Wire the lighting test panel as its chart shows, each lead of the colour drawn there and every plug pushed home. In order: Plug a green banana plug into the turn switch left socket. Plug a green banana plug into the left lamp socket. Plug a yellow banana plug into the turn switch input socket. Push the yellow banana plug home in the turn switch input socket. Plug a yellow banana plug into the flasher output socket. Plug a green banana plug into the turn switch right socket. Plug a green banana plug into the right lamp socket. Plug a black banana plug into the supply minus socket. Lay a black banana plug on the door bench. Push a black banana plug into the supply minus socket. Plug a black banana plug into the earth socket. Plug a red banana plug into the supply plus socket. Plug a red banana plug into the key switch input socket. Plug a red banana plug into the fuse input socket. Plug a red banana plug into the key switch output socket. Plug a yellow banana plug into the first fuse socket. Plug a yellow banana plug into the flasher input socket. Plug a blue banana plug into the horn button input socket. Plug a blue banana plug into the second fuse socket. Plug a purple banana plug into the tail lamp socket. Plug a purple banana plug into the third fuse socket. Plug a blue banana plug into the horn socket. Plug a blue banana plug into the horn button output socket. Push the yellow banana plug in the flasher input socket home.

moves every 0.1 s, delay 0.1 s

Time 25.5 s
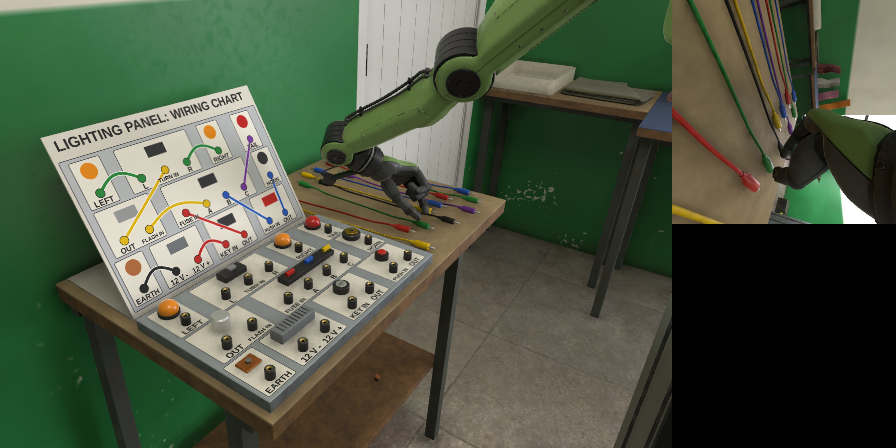C528 R545623491557568453564500577007t515532624i515564625m506543574r490540565e551542460

R500510499503500503500
R500508499502500502500
R500506500502500502500
R500504500
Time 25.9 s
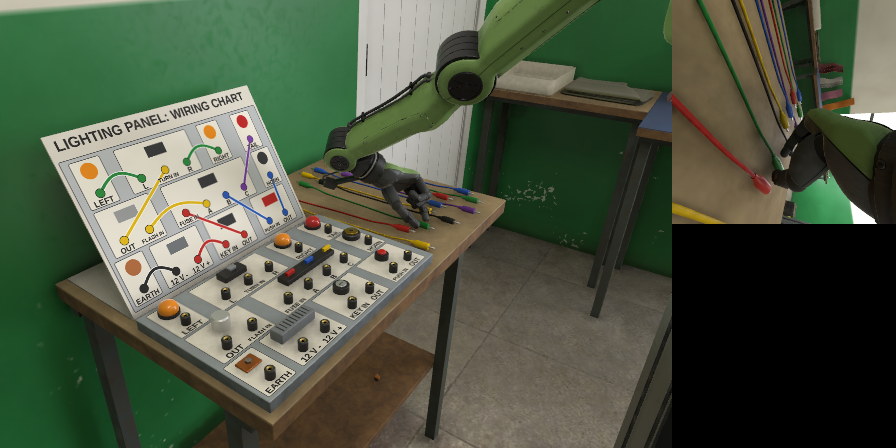C528 R545627491554571455564500577011t515528624i515565625m506544574r490540566e552543459

R500503500501499501500
hold
R500501500500500500500
Ri500501501
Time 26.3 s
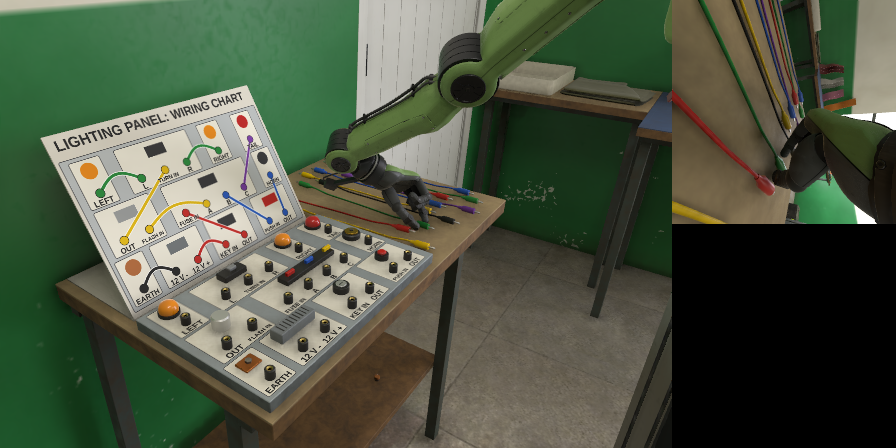C528 R545628491553573457564499577011t514528624i515565625m506544574r490540566e553544459

Rt501500501
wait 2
Rt501504500i501495500
R502502500t501506500i501494500
Rt501507500i501493500
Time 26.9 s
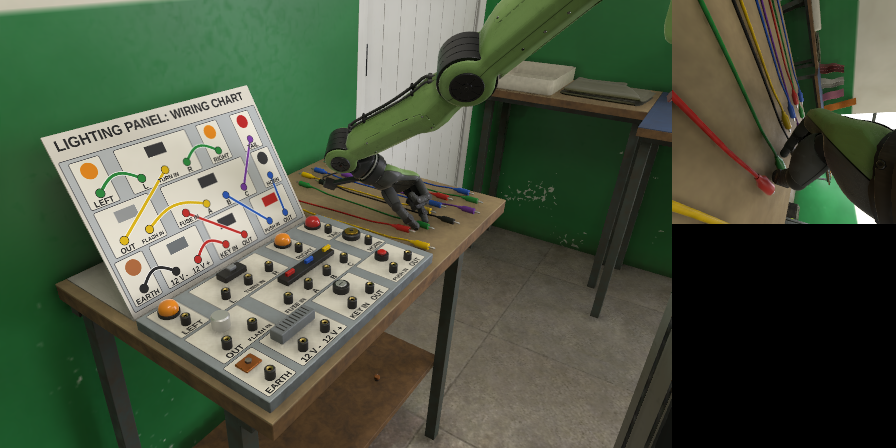C528 R544628491553573456564500577011t514528625i515565626m506544574r490540566e552544459

R501502499t501506500i501492500
Rt500506499i501492499
Rt500506500i501490499
Rt501506498i502489497
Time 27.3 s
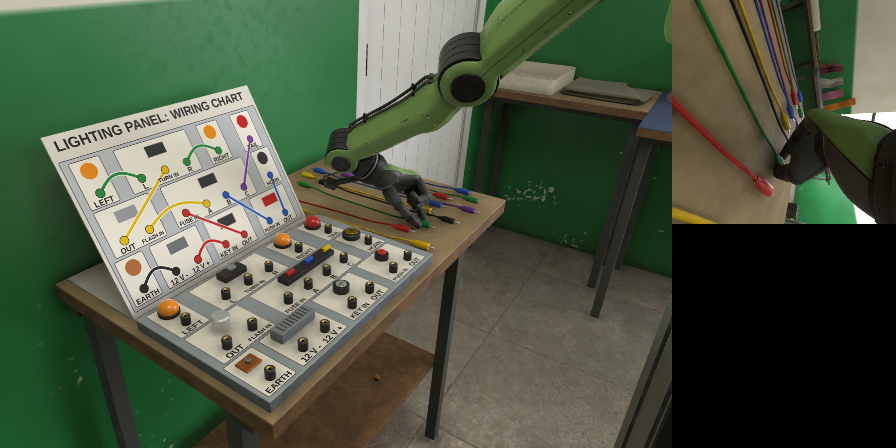C528 R545628491553573457564499577002t515535625i515561627m506544574r490540566e553544459

Rt502516494i504479492m500500497r500500498
Rt504526488i506471486r500500497
R499502499t503528487i506469484m500500497r500500497
R499501499t503528487i506468484m500500497r500500497
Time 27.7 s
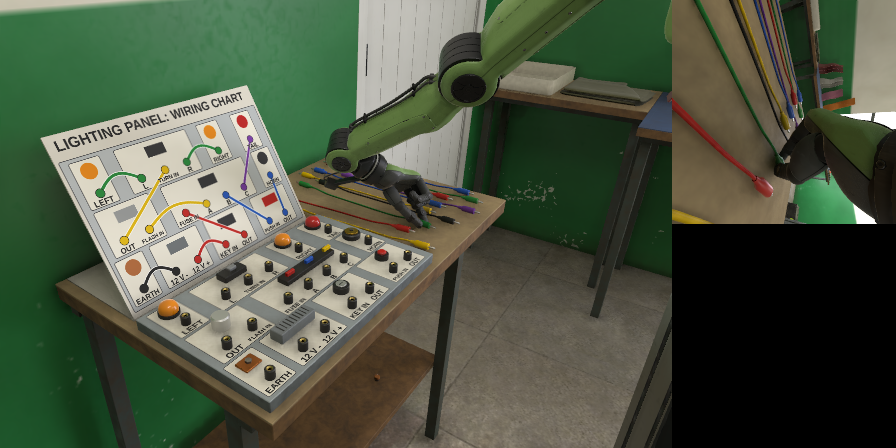C528 R545628491553573457564499577000t515537624i516559627m506544572r490540564e553544459

R498498499499501499500m500500497r500500497
R498494499499502498500m500500497r500500497
R499491500499502498500t503526489i505471487m500500497r500500497
R499489500499502497500t502518494i503479492m500500497r500501497
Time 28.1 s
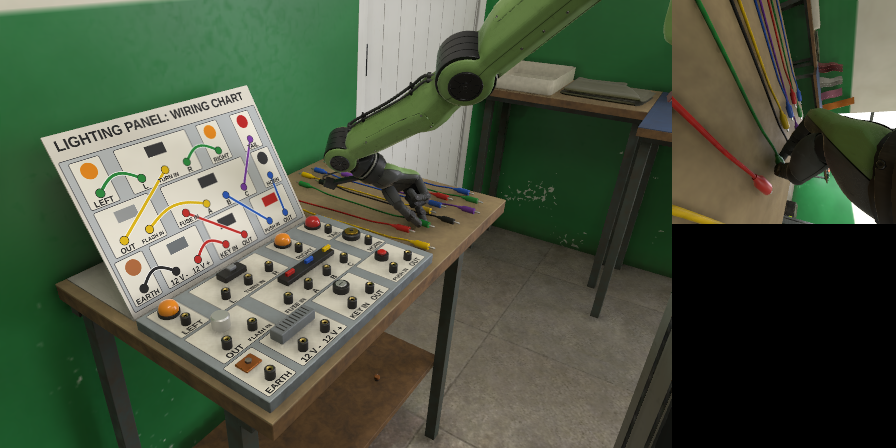C528 R545627491554571455565499576000t515537624i516558626m506544569r490540561e552543459

R498487500499503497500t502513496i502483494m500500497
R498487500499503497500i503483494m500500497r500501498
R499489500499502497500t502515495m500500497r500501498
R500492499m500501498
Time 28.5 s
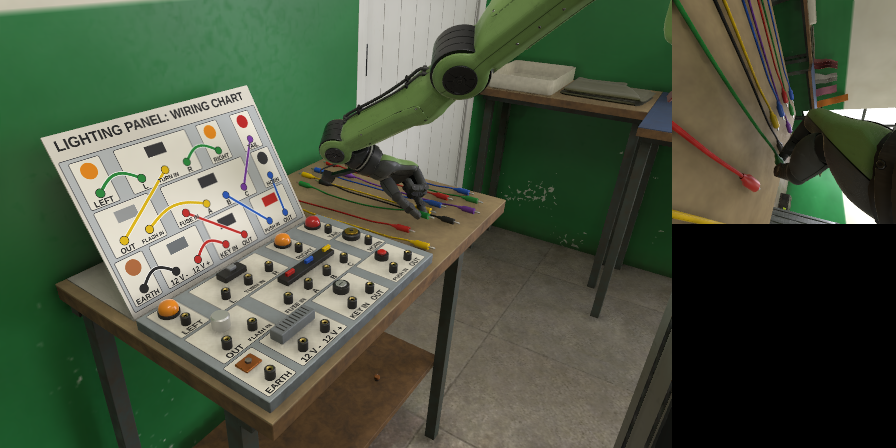C528 R544622491555569452568497574000t515536625i516558626m507544565r490541558e550541460

R500495500500501499500
hold
hold
hold
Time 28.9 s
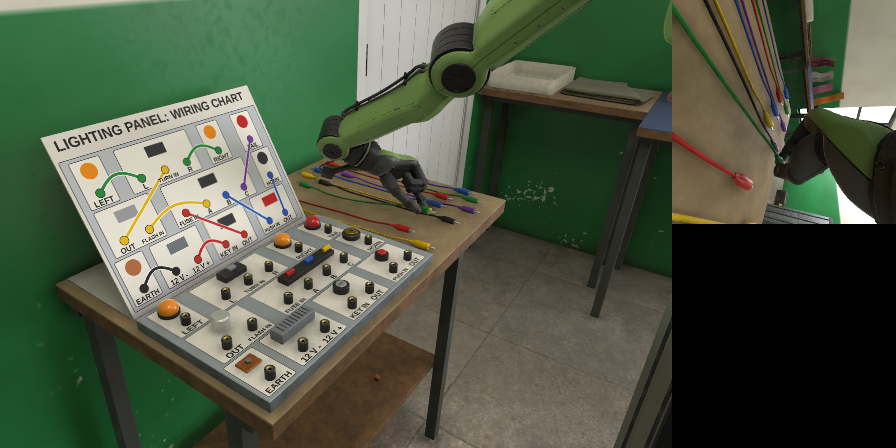C528 R544619491556567451569496573001t515536625i516558626m507545563r490542556e549540460

hold
R497499502499498501500
R494497505499495503500
R490494511499491505500
R488491516498487507500
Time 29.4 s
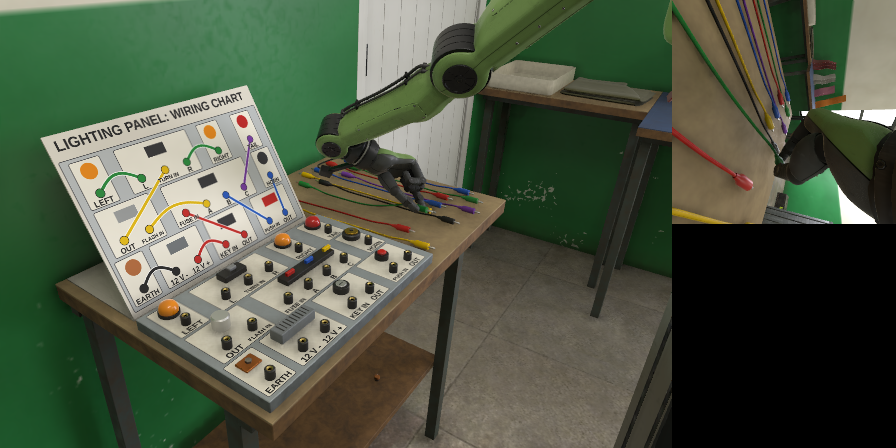C528 R543619492556568452566498575001t515536625i516558626m507545563r490542556e551541461

R488488518498484508500
R489487517500483508500
R491485516501483508500
R493484515501483507500
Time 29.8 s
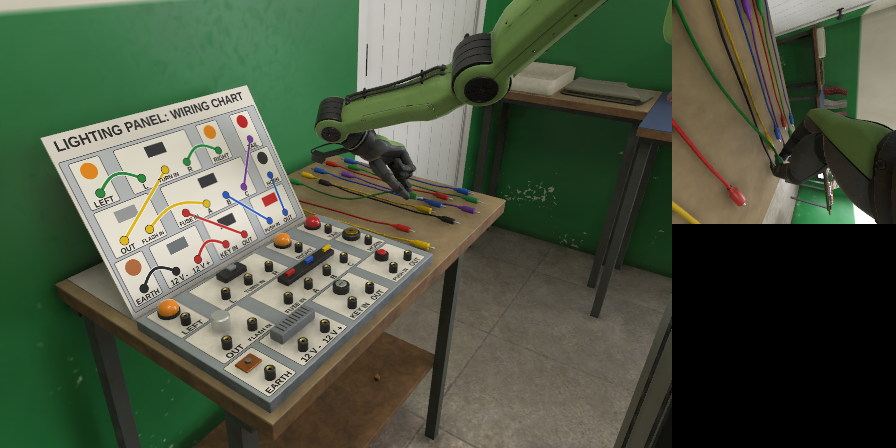C528 R537614500558573464548505588001t515536625i516558626m507545563r490542556e561545465

R494482513502483506500
R494479511503483506500
R495476511504483506500
R496474510505484506500
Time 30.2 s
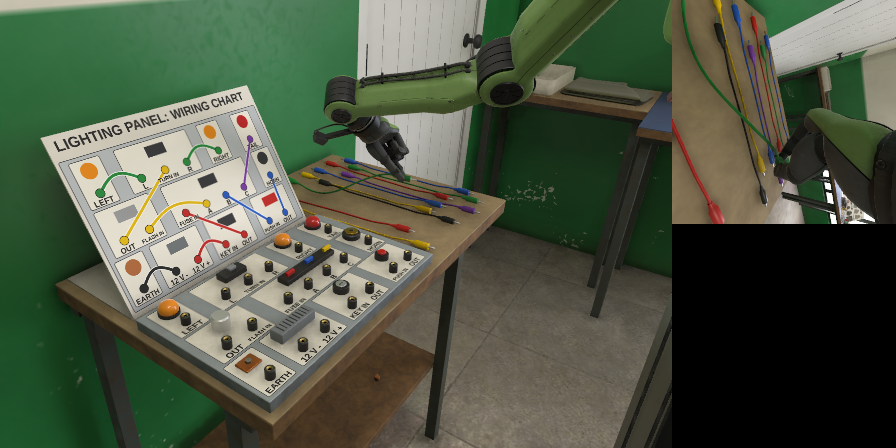C528 R534607506557580482523506597001t515536625i516558626m507545563r490542556e572547471

R496471509506484505500r500501500
R496468508506484505500t503517494i503483494
R495465508507484504500t503515495i503484495
R495463508508484504500
